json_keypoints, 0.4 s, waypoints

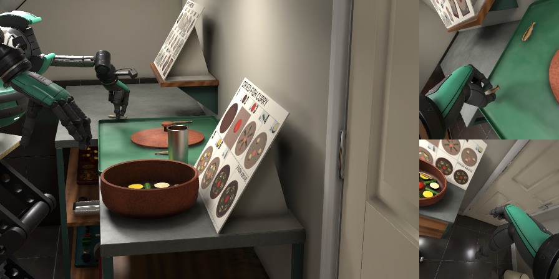R 340 -400 247, 1 0 -100, 100 0 1, 96, tips 15 -12 123, 21 106 124, 4 106 125, -13 107 122, -28 104 102. L 225 639 50, -7 2 -100, -25 -97 0, 4, tips 15 -33 125, 16 -60 126, 7 -44 67, -10 -41 59, -21 -40 53. Base. Camera 736 -1566 582, -9 96 -27, 100 9 0
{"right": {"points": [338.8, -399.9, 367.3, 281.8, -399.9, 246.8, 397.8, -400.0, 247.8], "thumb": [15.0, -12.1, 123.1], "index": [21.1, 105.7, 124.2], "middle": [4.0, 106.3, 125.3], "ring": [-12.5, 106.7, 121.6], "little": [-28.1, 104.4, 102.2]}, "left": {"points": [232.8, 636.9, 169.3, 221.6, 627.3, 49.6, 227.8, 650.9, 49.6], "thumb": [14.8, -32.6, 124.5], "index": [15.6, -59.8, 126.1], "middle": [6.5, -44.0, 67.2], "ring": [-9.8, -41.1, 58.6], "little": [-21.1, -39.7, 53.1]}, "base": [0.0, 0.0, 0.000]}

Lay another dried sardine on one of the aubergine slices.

{"right": {"points": [339.9, -400.3, 367.0, 281.9, -400.3, 247.0, 397.9, -400.3, 247.0], "thumb": [14.9, -12.0, 123.1], "index": [21.1, 105.6, 124.3]}, "left": {"points": [283.8, 554.7, 205.1, 271.3, 546.3, 85.7, 278.5, 564.9, 85.3], "thumb": [15.9, -42.4, 122.2], "index": [17.2, -49.5, 123.0], "middle": [6.5, -44.0, 64.0], "ring": [-9.8, -42.1, 55.9], "little": [-21.0, -40.6, 51.5]}, "base": [0.1, 0.3, 0.000]}
